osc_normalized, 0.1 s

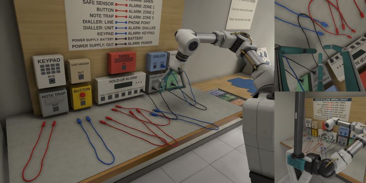R 568 -35 106, 33 11 -94, 89 31 34, 26, tips 0 -19 167, 18 10 199, -17 10 199. Base. Camera -26 717 495, 67 -63 -39, -67 -74 5

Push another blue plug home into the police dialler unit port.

[-0.019, 0.037, -0.039, -0.002, 0.002, 0.020, 0.70, 0.000, 0.000, 0.000, 0.000, 0.000, 0.000, 0.000, 0.000, 0.000, 0.000, 0.000, 0.000]
